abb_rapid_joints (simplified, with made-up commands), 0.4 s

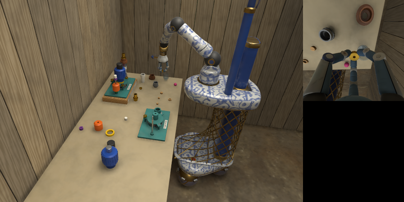R joints 12 50 -36 102 42 42 52, 425 -300 119, 0 -1 -100, -55 -83 0, 19, tips 0 -15 147, 16 9 146, -16 10 146. Torso joints 594. Base. Camera 293 1491 1042, 10 -81 -57, -99 -14 3
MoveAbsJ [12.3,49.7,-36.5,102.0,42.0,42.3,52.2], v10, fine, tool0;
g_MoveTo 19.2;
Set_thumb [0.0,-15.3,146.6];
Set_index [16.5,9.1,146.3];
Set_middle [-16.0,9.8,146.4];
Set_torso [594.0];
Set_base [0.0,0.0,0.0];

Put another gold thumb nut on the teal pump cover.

MoveAbsJ [8.9,39.6,-27.6,114.0,31.7,33.9,23.7], v300, fine, tool0;
g_MoveTo 4.0;
Set_thumb [0.0,-2.7,140.6];
Set_index [0.5,0.1,137.3];
Set_middle [0.0,-0.2,137.4];
Set_base [0.0,0.1,0.0];
